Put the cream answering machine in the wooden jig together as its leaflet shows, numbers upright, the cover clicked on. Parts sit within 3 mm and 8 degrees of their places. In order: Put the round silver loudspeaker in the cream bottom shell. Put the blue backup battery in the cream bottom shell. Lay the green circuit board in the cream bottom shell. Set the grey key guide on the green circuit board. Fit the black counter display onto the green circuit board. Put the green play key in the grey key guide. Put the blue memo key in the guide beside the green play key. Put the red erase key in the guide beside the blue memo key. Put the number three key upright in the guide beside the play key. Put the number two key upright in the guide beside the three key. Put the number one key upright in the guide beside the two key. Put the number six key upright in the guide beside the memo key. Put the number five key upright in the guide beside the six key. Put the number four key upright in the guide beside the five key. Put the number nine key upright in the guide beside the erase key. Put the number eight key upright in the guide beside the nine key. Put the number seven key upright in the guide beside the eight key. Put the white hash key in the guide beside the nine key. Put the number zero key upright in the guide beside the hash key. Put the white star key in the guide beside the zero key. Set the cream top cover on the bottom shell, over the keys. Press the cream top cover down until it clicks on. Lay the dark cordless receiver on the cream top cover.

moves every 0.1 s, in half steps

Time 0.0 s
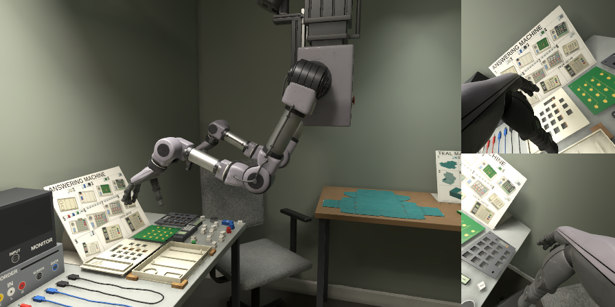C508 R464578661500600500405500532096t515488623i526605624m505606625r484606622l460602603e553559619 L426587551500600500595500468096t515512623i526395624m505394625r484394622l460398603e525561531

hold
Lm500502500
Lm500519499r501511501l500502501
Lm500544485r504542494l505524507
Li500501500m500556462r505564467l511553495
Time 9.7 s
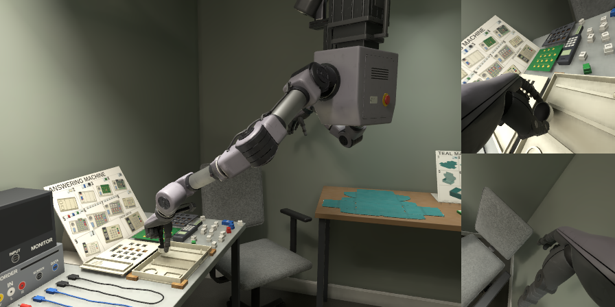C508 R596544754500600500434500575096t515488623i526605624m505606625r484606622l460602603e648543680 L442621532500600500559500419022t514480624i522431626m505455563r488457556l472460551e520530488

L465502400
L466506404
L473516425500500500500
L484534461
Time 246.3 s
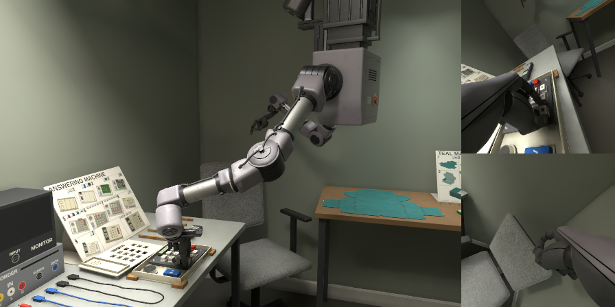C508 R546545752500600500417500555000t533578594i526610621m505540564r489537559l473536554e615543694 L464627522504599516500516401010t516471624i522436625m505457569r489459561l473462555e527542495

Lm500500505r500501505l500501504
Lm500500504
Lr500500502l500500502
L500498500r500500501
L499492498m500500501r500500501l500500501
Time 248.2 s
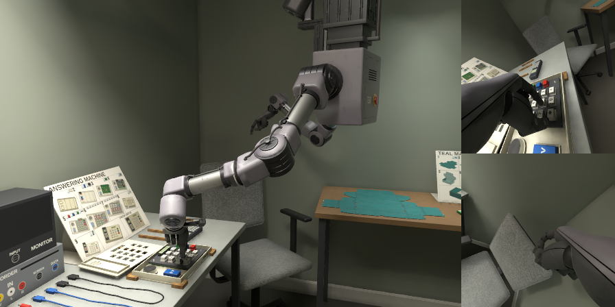C508 R546545752500600500417500555000t533578594i526610621m505540564r489537559l473536554e615543695 L462620521501599515516514402013t515473624i522434626m505457574r489460566l473462559e532537485

L487494498497462499500
L487496498498462501500
L489500498496462501500
L489500498496460499500
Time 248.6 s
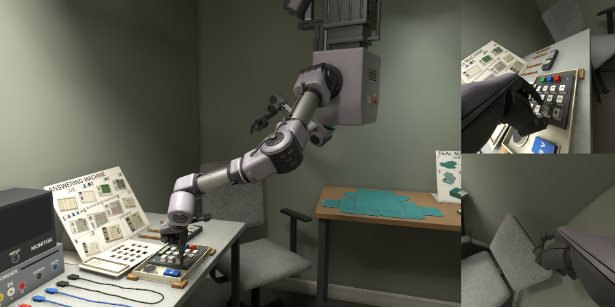C508 R546545752500600500417500555000t533578594i526610621m505540564r489537559l473536554e615543694 L459619520498599512543511410013t515473624i522434626m505457574r489460566l473462559e536533480

L487500498496460499500
L486500496496462499500
L487502498497462499500
L487500498497462499500
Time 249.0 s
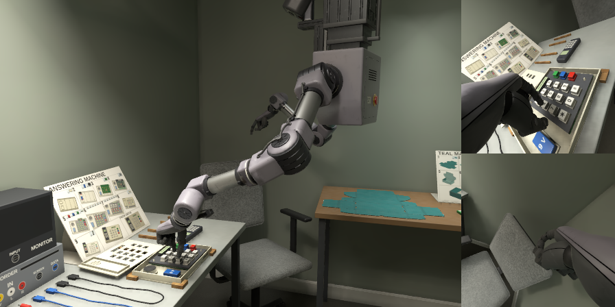C508 R546545752500600500417500555000t533578594i526610621m505540564r489537559l473536554e615543694 L456619519497600509567508426013t515473624i522434626m505457574r489460566l473462559e541534478

L487500498497462499500
L487500498497462499500
L487500498497462499500
L487502498495460498500
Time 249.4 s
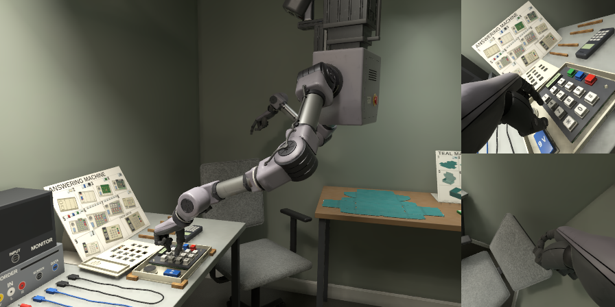C508 R546545752500600500417500555000t533578594i526610621m505540564r489537559l473536554e615543694 L454619519497600506585506447013t515473624i522434626m505457574r489460566l473462559e545538479

L485502499497460497500
L485502499497460497500
L486502496497462497500
L486502496497462497500
